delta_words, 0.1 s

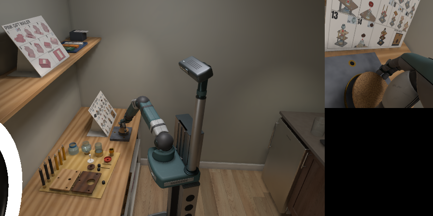R -297 1188 1814, -1 100 1, -47 -1 88, 82, tips 15 -1 124, 24 95 125, 7 96 125. Base. Camera 1252, 2 47 88, 100 -4 0

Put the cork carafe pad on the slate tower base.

R right 1 down 4 away 1 tipaway 0 close 15t500512501i499493501m500495500
